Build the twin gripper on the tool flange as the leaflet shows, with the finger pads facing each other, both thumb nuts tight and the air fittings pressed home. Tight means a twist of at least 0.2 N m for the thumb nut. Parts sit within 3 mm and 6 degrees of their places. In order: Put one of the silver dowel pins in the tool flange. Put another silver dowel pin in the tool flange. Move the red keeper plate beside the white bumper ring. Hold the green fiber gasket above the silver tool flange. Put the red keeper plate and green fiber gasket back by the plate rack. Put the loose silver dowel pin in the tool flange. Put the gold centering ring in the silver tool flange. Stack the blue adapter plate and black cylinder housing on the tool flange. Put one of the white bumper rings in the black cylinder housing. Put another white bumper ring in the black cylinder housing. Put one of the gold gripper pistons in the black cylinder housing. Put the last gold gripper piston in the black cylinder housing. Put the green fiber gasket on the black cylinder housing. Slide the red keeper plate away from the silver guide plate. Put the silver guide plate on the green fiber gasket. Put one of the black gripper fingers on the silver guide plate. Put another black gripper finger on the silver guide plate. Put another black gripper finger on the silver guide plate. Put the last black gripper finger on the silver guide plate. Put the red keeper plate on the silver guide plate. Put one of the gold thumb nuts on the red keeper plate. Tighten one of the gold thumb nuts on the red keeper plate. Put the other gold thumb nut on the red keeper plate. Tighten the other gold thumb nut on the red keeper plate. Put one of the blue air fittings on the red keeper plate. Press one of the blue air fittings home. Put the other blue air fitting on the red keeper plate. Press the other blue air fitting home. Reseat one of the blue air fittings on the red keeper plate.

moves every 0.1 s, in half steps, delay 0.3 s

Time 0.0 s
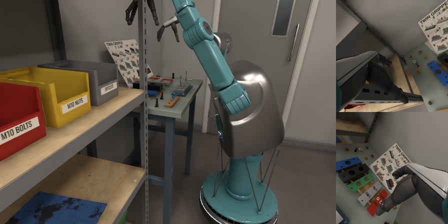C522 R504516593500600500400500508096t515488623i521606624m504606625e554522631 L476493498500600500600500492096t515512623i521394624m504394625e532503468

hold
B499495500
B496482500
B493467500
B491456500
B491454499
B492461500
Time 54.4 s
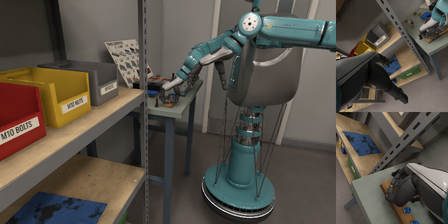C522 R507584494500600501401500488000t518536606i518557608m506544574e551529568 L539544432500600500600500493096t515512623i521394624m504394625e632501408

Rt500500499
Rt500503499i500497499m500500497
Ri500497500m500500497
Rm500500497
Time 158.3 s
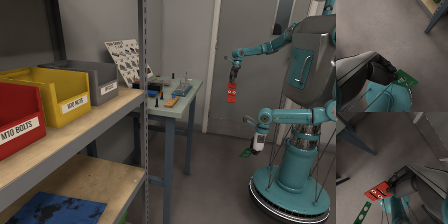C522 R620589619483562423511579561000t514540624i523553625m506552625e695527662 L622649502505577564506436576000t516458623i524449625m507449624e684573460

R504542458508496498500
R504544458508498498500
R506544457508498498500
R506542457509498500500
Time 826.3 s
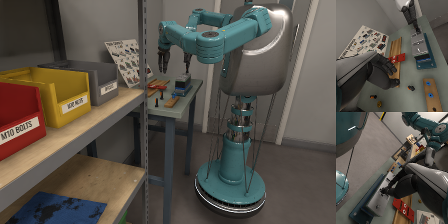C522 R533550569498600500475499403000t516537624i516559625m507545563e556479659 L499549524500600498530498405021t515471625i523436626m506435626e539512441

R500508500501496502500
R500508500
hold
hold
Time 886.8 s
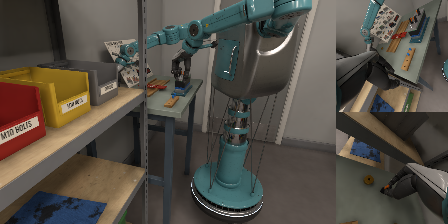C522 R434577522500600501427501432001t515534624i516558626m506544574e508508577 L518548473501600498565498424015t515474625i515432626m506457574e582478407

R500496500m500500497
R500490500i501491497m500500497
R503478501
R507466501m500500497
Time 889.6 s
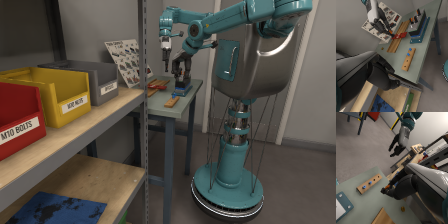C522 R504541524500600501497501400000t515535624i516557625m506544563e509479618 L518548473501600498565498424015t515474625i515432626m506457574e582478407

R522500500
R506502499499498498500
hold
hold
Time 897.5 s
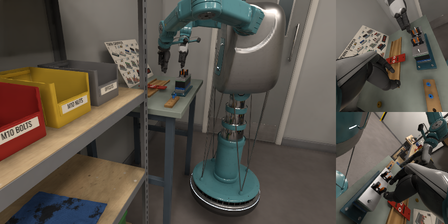C522 R526549571497600499475498403015t515526624i515568626m507543574e548484663 L499548525501600498530498405015t515474625i515432626m506457574e532478440

hold
hold
hold
Rt500499500i500502500m500500501
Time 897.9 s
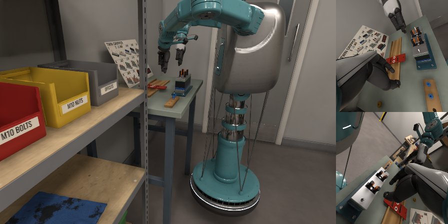C522 R522546571498600499476498403015t515526624i515568626m507543574e548482663 L499548525501600498530498405015t515474625i515432626m506457574e532478440

Rt500491502i500511502m499501510
Rt500478502i501521502m498514535
Rt500470500i505531499m498541547
Rt500470497i505525497m499554540
Ri506518496m501546518
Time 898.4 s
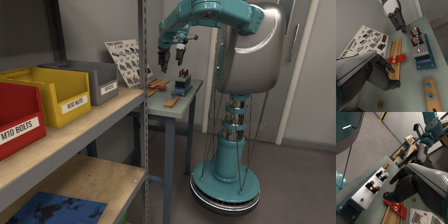C522 R522546571498600499475498403022t515521625i515574627m506543579e548482663 L499548525501600498530498405015t515474625i515432626m506457574e532478440

Ri505508498m502529503
Rm502514499
Rm501507500
hold
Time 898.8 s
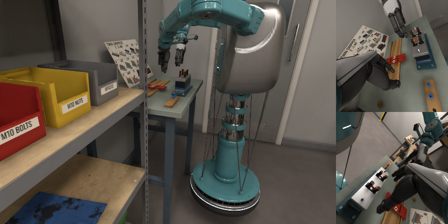C522 R522546571498600499475498403095t515490624i521604624m505596626e548482663 L499548525501600498530498405015t515474625i515432626m506457574e532478440

R494500501t500505501i500490501m500492500
R480500501t500511501i500484501m500488500
R466502499t500513501i500485501m500488500
R453504498t500513500i500495500m500488500
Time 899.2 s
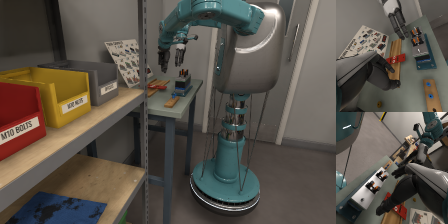C522 R522546571498600499475498403096t515488623i524606624m506606625e548482663 L499548525501600498530498405015t515474625i515432626m506457574e532478440

R445506497500502500500t500505500i500496500m500495500e482502480
R444510498t500505500m500495500
R444514498502502499500t500505500i500496500m500499500
R444516498t500503500i500499500m500498500
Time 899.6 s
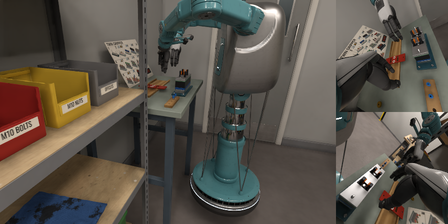C522 R513547571498600499475499403073t515503624i524590625m506591625e546483661 L499548525501600498530498405015t515474625i515432626m506457574e532478440

R448520498t500501500
R450524497500502500500
R453530498
R454534497
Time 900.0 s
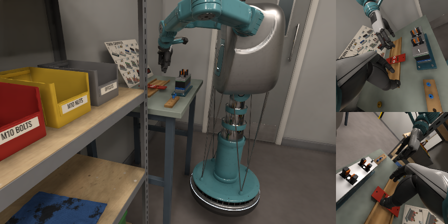C522 R500551571499600500474499403066t515507624i524587625m506588625e540487655 L499548525500600498530498405015t515474625i515432626m506457574e532479440

R457536498500500500500e484524472
R460540499
R464544499500502500500
R470548497
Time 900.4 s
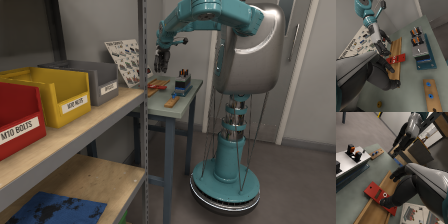C522 R490558570500600500474500404066t515506624i524587625m506588625e537493649 L499548525501600498530498405015t515474625i515432626m506457574e532478440

R474550497502502499500
R479552499
R486548498
R493538499
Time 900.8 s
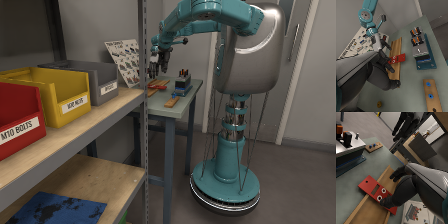C522 R484567570501600500473500404066t515506624i524587625m506588625e535499644 L499548525501600498530498405015t515474625i515432626m506457574e532478440

R497524499
hold
R498502501500502500500
hold
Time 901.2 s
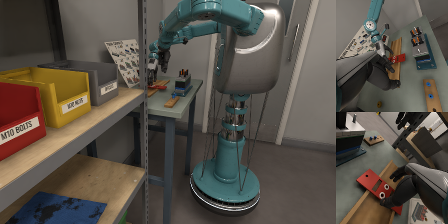C522 R481576569501600501473501404066t515506624i524587625m506588625e534506640 L499548525501600498530498405015t515474625i515432626m506457574e532478440

R500500500
R500502500
R501504502
R502510504501498497500e498500496
R501518502
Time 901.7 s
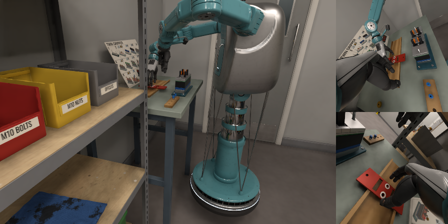C522 R481577569501600501472501404066t515506624i524587625m506588625e534506639 L499548525501600498530498405015t515474625i515432626m506457574e532478440

R500520500
R500516500
R500512500
R500508500
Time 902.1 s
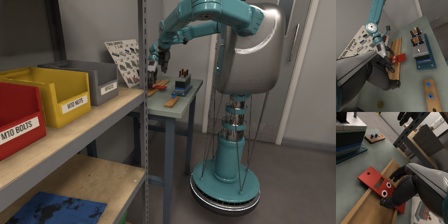C522 R481579570502600501473502404066t515506624i524587625m506588625e534507639 L499548525501600498530498405015t515474625i515432626m506457574e532478440

hold
hold
Rt500503500i500497500m500497500
Rt500505500i500495500m500495500
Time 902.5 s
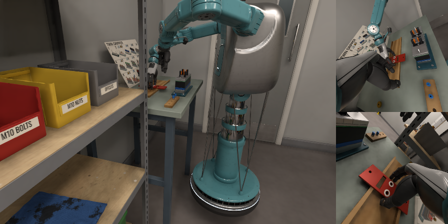C522 R481582570502600501473502404066t515506624i524587625m506588625e534509638 L499548525501600498530498405015t515474625i515432626m506457574e532478440

Rt500505500i500495500m500495500
Rt500505500i500495500m500495500
Rt500504500i500495500m500495500
Rt500503500i500499500m500499500
Rt500510499i500496500m500496499
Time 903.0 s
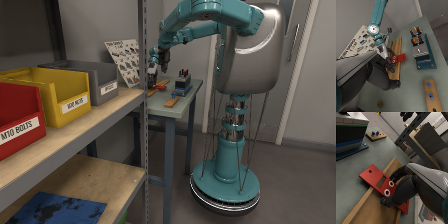C522 R481582570502600501473502404058t515510624i524583625m506584625e534509638 L499548525501600498530498405015t515474625i515432626m506457574e532478440

Rt501519497i499492499m500493498
Rt502523497i499489499m500490498
Rt501520497i499490499m500491498
Rt501519497i499488499m500490498
Rt501515498i499491499m500491499
Rt501513498i500492499m500493499
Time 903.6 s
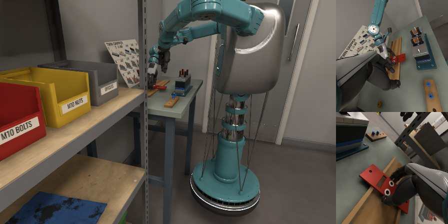C522 R481582570502600501473502404051t515515624i524580625m506580625e534509638 L499548525501600498530498405015t515474625i515432626m506457574e532478440

Rt501511499i500493499m500494499
Rt501510499i500494499m500495499
Rt501509499i499495500
Rt501509499
R500496500
R500492500
R500488500t500510499i500494499
R500482500
R500478500
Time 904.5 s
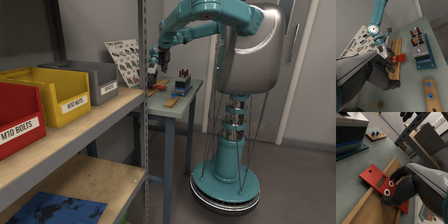C522 R481582570502600501473502404052t516513624i524580626m507580625e534509638 L499548525501600498530498405015t515474625i515432626m506457574e532478440

R500474500
R500476500
R500484500
hold
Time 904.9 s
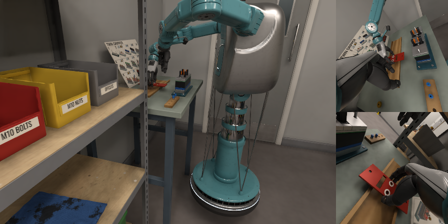C522 R481578570502600501473502404052t515513624i524580625m507580625e534507639 L499548525501600498530498405015t515474625i515432626m506457574e532478440

hold
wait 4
R499500498
hold
hold
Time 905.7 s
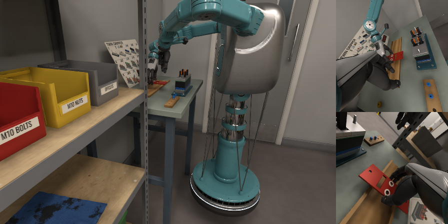C522 R481575570502600501473502404052t515513624i524580625m507580625e534505640 L499548525501600498530498405015t515474625i515432626m506457574e532478440

hold
R500492500
R500484500500502500500
R503474501500508500500e501474511
R503470501500514500500
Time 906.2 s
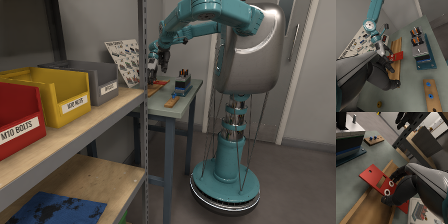C522 R481575570502600501473502404052t515513624i524580625m507580625e534505640 L499548525501600498530498405015t515474625i515432626m506457574e532478440

R503466501498520501500t502510499
R507468501500526500500
R507466501500528500500
R509466500501528502500e503446512
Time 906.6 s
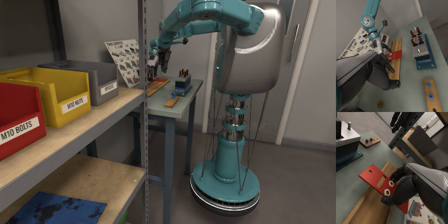C522 R481570570502600501465502406051t515513624i524580625m507580625e534501641 L499548525501600498530498405015t515474625i515432626m506457574e532478440

R513468500501528502500
R515468499500528500500
R518470500499528498500
R518472500500528500500
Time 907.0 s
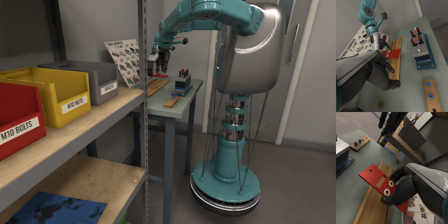C522 R483563570501600501447501415052t516513624i524580625m507580625e535491645 L499548525501600498530498405015t515474625i515432626m506457574e532478440

R521474499500528500500e504470505
R523476498500528500500
R524478499502528499500
R525476497500528500500t500511499
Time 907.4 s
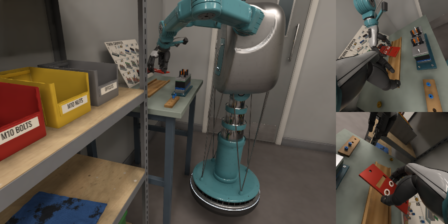C522 R488556570501600501428501430052t516513624i524580625m507580625e536481647 L499548525501600498530498405015t515474625i515432626m506457574e532479440

R529480495500528500500
R530484497500530500500
R530486497500528500500
R531486494500528500500
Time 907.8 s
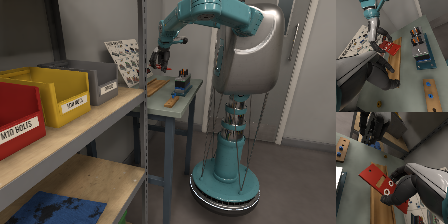C522 R493551570501600501417501445051t516513624i524580625m507580625e537479648 L499548525501600498530498405015t515474625i515432626m506457574e533479440

R531488494500528500500
R531490494503528501500
R532494493503528501500
R532494493500528500500
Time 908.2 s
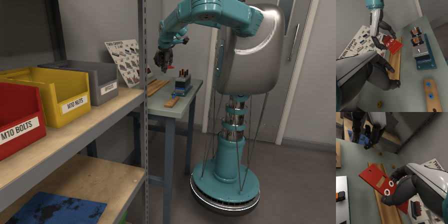C522 R499548569500600500407500464051t516513624i524580625m507580625e537478647 L499548525501600498530498405015t515474625i515432626m506457574e533479440

R532494493500528500500
R532496493502526499500e488492466
R532498493502526499500
R534498492500528500500t499510499
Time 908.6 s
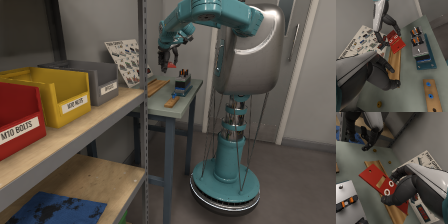C522 R506547568500600501401500485051t516513624i524580625m507580625e534478643 L499548525501600498530498405015t515474625i515432626m506457574e532479440

R532500493500528500500
R531500492501528502500
R533502491503528501500
R533502491502526499500e487504455
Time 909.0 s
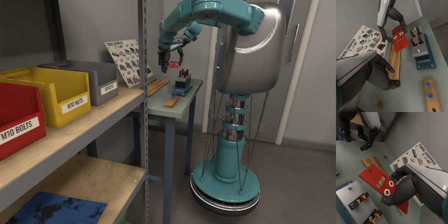C522 R513546566500600501400500506051t515513624i524580625m507580625e532477636 L499548525501600498530498405015t515474625i515432626m506457574e532478440

R531504492500520500500
R530506492500512500500
R531508490
R531512490t502510499
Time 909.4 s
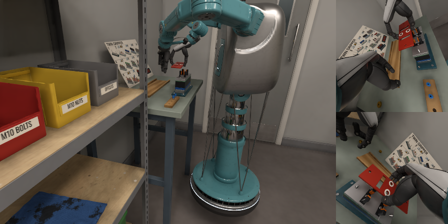C522 R520547565500600502403499525051t515513624i524580625m507580625e529479626 L499548525501600498530498405015t515474625i515432626m506457574e532479440

R520512495
R510510497
R504506498
hold
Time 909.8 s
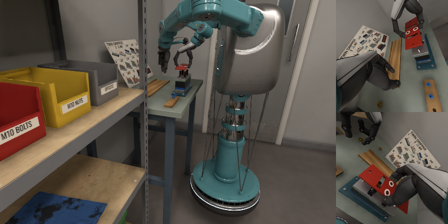C522 R527549563500600502404499529051t515513624i524580625m507580625e527481621 L499548525501600498530498405015t515474625i515432626m506457574e533479440

R500500500500502500500
hold
hold
R501498502500498500500
